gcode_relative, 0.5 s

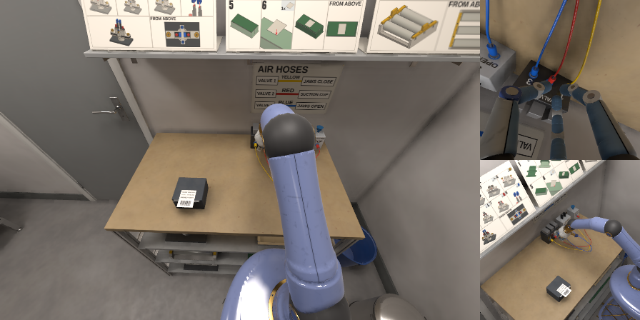R 691 69 95, 50 0 -87, -1 100 0, 17, tips 0 -24 145, 7 4 147, -17 3 148. Base. Camera 20 154 695, 68 3 -73, 4 -100 0

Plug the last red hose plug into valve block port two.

G91 G1 X-65.8 Y-0.2 Z42.7 A0.0 B0.0 C0.0 S15.9
